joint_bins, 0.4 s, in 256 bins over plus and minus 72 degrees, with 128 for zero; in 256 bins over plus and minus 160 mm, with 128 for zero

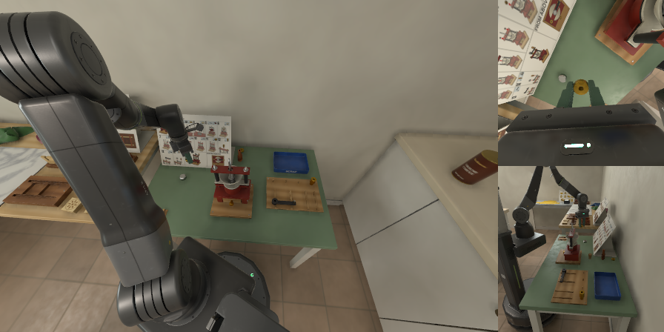R joints 44 37 90 0 53 -107, 357 -382 211, 0 0 -100, -89 47 0, 28. Torso joints 489. Base. Head -61 50. Camera -132 -69 776, 31 -56 -77, -88 -48 0

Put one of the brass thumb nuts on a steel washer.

144 111 137 128 135 61 0 128 128 128 128 128 128
